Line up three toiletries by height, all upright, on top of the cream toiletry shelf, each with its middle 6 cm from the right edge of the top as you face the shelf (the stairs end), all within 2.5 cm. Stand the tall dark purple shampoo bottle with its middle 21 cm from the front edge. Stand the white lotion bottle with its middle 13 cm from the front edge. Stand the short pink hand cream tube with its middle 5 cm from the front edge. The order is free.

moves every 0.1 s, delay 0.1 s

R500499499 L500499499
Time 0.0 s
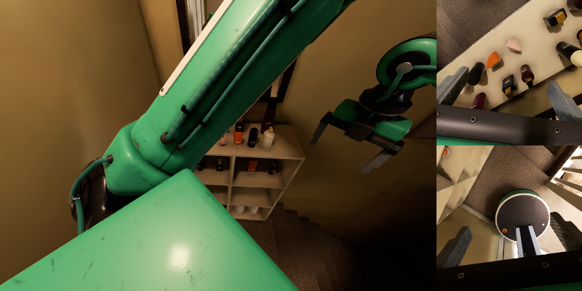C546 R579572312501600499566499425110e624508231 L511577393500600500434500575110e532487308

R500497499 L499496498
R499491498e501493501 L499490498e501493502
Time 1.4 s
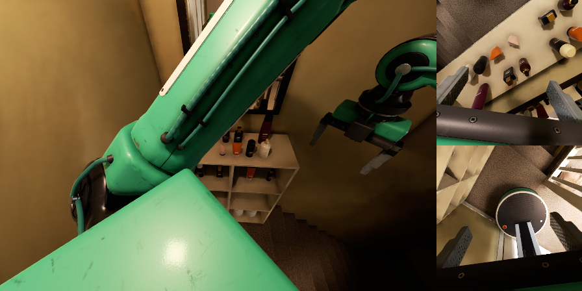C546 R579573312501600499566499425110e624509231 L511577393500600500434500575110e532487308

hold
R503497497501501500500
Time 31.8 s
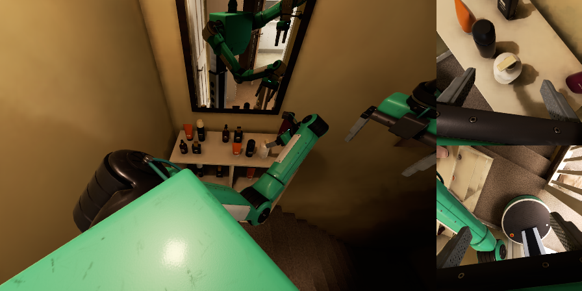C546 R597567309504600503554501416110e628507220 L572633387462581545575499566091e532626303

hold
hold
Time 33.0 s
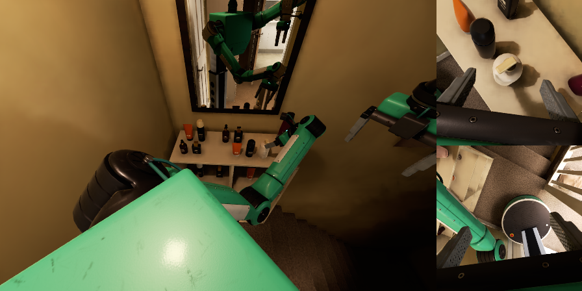C546 R597567309504600503554501416110e628507220 L571638389461581544575500566082e531627304

L486532513e487510506
L487528512e487508508
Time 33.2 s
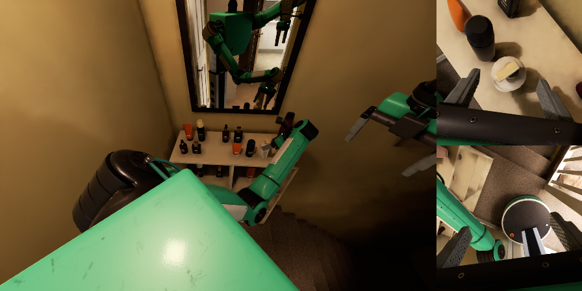C546 R597567309504600503554501416110e628507220 L568646392461581544575500566080e528630304

L489520509
L493512506
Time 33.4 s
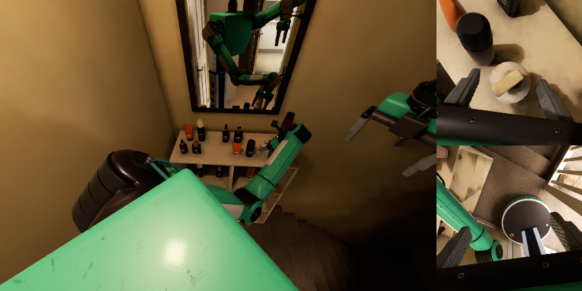C546 R597567309504600503554501416110e628507220 L565651394461581544575500566080e525631305

L496506502
hold
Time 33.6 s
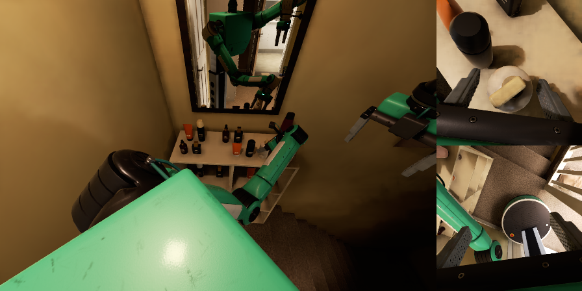C546 R597567309504600503554501416110e628507220 L565653395461581544575500566080e525632305

hold
L499498499500500500465
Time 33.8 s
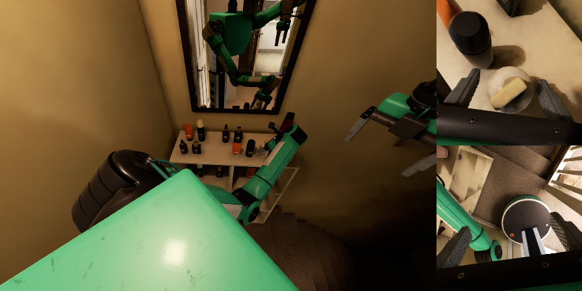C546 R597567309504600503554501416110e628507220 L564653395461581544575500566080e525632305

hold
hold
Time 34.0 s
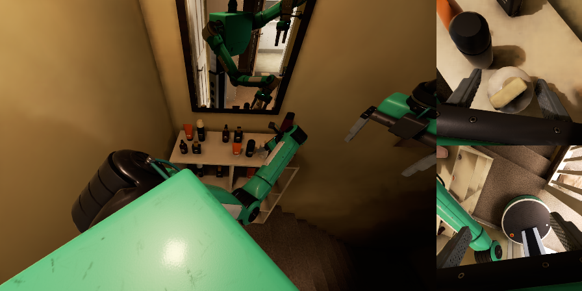C546 R597567309504600503554501416110e628507220 L564652395461581544575500566054e525632305

hold
hold
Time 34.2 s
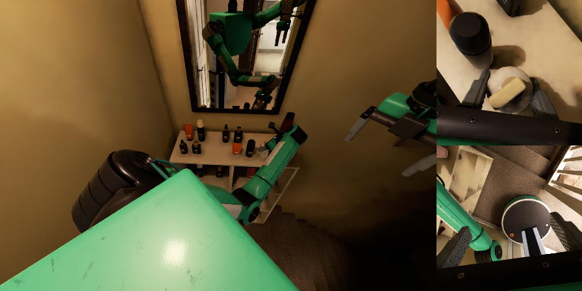C546 R597567309504600503554501416110e628507220 L564652395461581544575500566053e525632305

L499493500
L499487499
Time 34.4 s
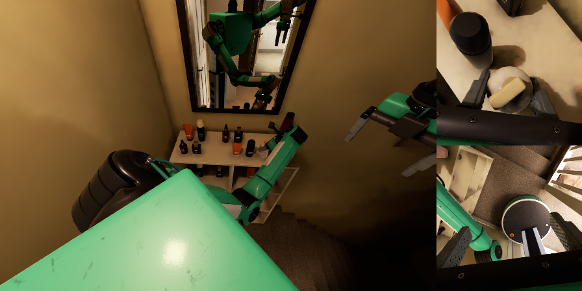C546 R597567309504600503554501416110e628507220 L564652395461581544575501566053e525632305

L500484499
L500485499
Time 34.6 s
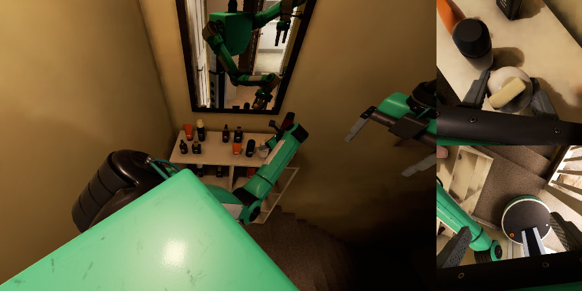C546 R597567309504600503554501416110e628507220 L564648395461581544575500566053e526631305

L499490499
L499495499
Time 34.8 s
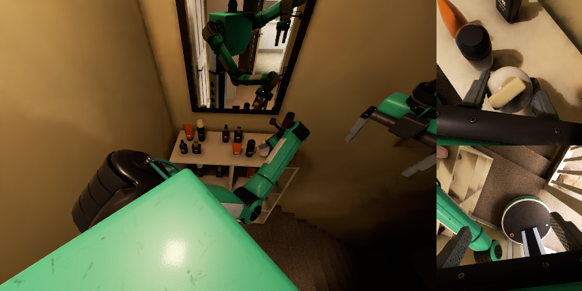C546 R597567309504600503554501416110e628507220 L564646395461581544575500566053e526630306

hold
hold
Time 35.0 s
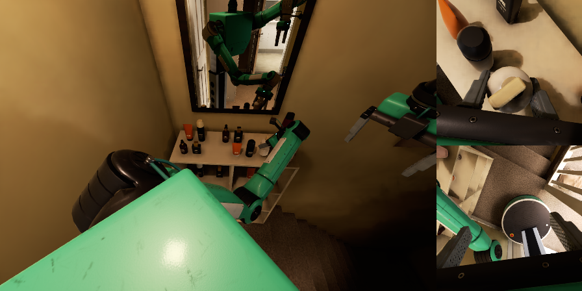C546 R597567309504600503554501416110e628507220 L564646395461581544575500566053e526630306

L505499501500502500500
L511498503500504500500
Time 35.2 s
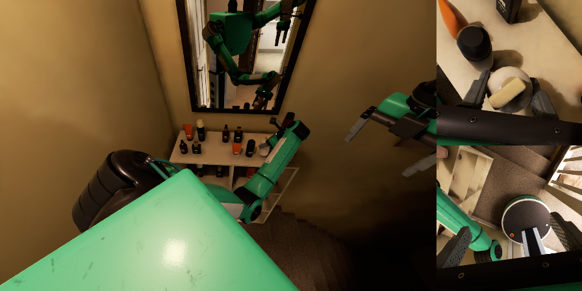C546 R597567309504600503554501416110e628507220 L565646396461581544576500565053e527630306

L521498507500507500500e507490511
L531499510500510500500e510486515
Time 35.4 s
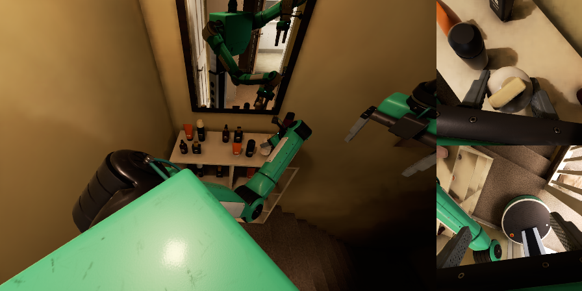C546 R597567309504600503554501416110e628507220 L570646397463581546579501562053e528628308

L540498514500513500500e514480516
L545498515500515500500e516475517
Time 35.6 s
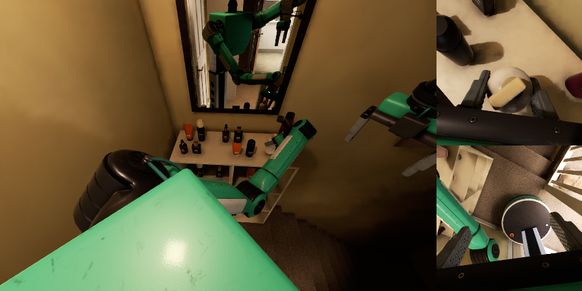C546 R597567309504600503554501416110e628507220 L579646400468581549584501554053e531624311

L546497515500516499500e516473518
L543499514500516499500e515473518
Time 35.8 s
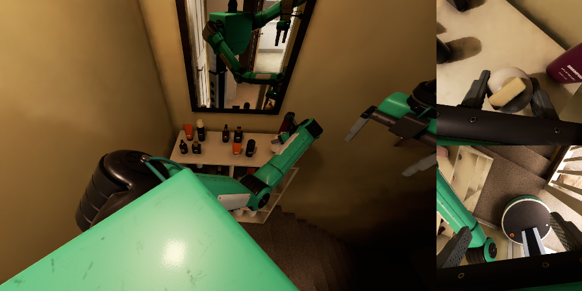C546 R596567309504600503554501416110e628507220 L589646404473581552590501544053e534618315

L533505510501512499500e511478515
L520511506501507499500
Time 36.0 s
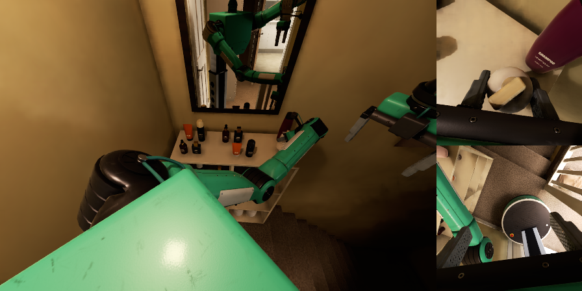C546 R596567309504600503554501416110e628507220 L597648407479581555594501535053e537614318

L509512502500504499500
L502509500
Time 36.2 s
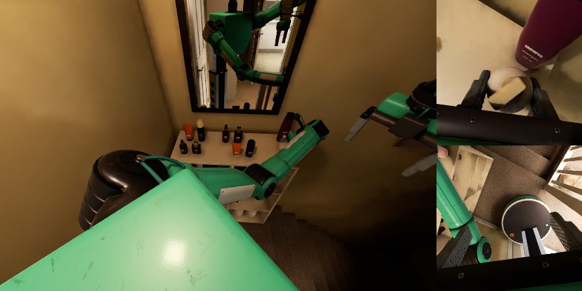C546 R596567309504600503554501416110e628507220 L600651407481581556595500532053e537613319

L499504499
hold
